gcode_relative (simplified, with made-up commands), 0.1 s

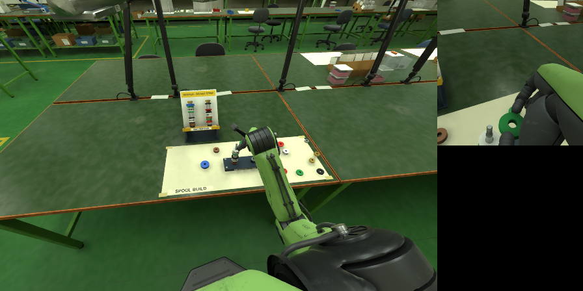R 525 -261 170, 36 25 -90, 58 -81 0, 16, tips 18 25 107, 17 68 108, 7 45 64, -10 42 56. Base. Head -18 48. Camera 125 -25 663, 64 -21 -74, -31 -95 0

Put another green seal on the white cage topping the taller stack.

G91 G1 X3.6 Y3.0 Z-1.0 A0.0 B0.0 C0.8 S1.2
